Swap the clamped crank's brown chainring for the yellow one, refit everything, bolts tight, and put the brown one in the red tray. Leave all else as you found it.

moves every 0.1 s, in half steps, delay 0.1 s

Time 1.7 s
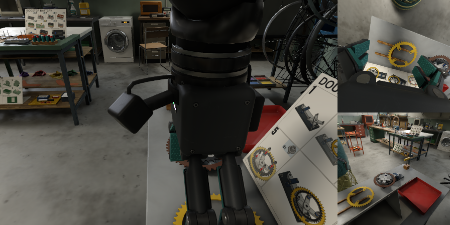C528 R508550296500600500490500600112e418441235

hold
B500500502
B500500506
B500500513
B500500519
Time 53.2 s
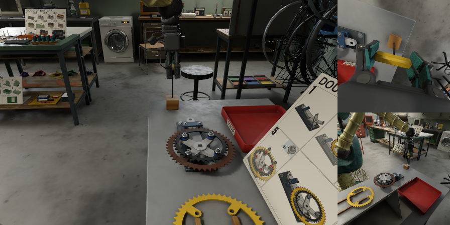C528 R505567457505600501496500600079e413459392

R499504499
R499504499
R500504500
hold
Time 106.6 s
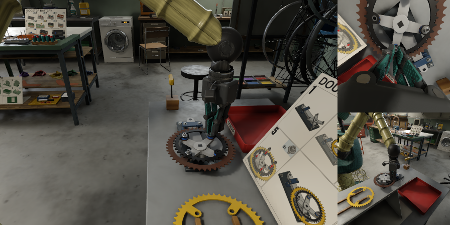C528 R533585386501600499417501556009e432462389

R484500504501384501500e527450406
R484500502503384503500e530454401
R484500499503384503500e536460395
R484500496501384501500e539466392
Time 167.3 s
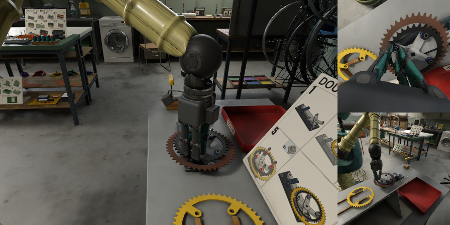C528 R516585360500600500574500568017e419471405

R490500493500588500500e497478477
R487500496500590500500e494482480
R489498497500590500500e494484483
R489498500500588500500e496476473
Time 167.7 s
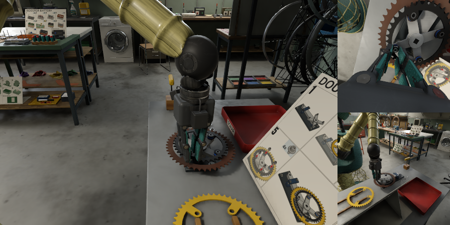C528 R513585359500600500600500506017e418467401

R489500503500586500500e493476473
R489498503500586500500e494476472
R489498506501586501500e494480477
R490498504500584500500e493488487
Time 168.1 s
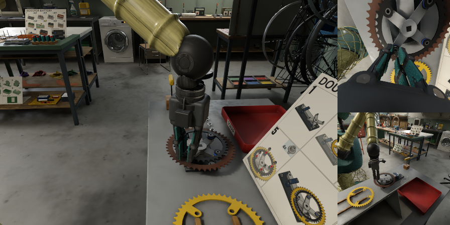C528 R511584360500600500583500444017e416462395

R492500506500578500500e494486483
R494500509500568500500e494488483
R496500504500544500500e497496494
hold
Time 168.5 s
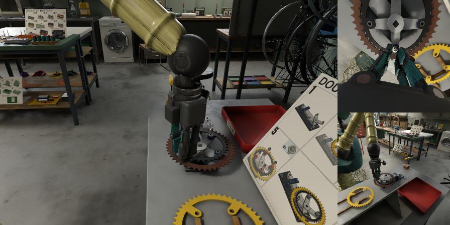C528 R510585361500600500547500412017e415460393

hold
hold
R501498496500466500491
R506498494500428500500
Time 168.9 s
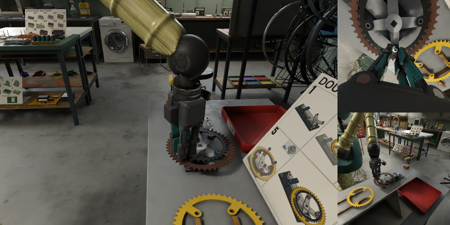C528 R510585361500600500555500417011e416458391

R510498490501404501500
R511498491500390500497
R513498496501386499500
R513498498503384500500
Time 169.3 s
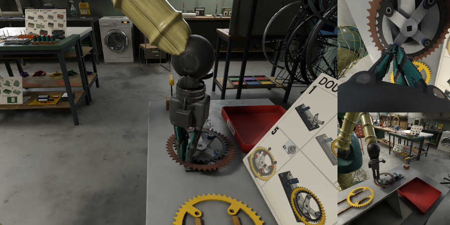C528 R512585359500600499595500470009e421450376

R513498501501384501500
R513498504500384500500
R511498508503384500500e544478381
R509498511503384500500e546484377
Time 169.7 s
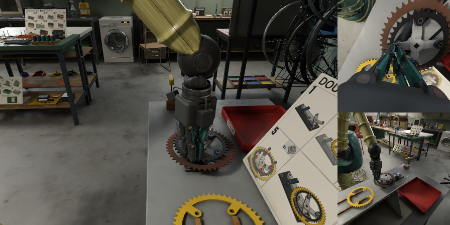C528 R516585360500600499577501564009e431442347

R507498513503384500500
R503498514501384501500
R500498514501388501500
R497498514504394501500e529506430
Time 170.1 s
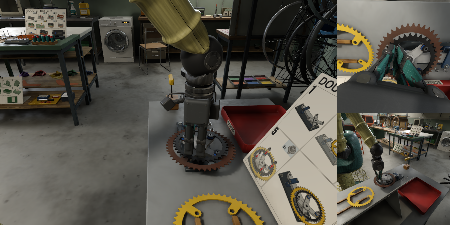C528 R517585362500600499510501599009e439441331

R494498511504396501500e514504469
R493498513500396500500e504502490
R490498510500396500500e499500499
R489498509501398501500e496498501
